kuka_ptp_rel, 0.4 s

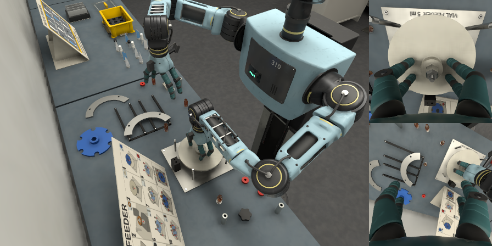R joints 100 58 -81 119 -77 102 133, 399 -203 1151, 0 0 -100, -34 94 0, 112, tips 19 -66 131, 19 66 131, -19 66 131, -19 -66 131. L joints 61 13 -86 104 62 -93 -2, 339 -37 919, -1 -1 -100, 1 100 -1, 60, tips 19 38 131, 19 -38 131, -19 -39 131, -19 39 131. Torso joints 779. Base. Camera 666 448 1753, -31 -57 -76, -87 49 -2

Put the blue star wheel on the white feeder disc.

L: PTP_REL {A1 1.61, A2 0.07, A3 2.21, A4 2.02, A5 2.29, A6 -2.87, A7 1.40}
L: GRIP(60.2)
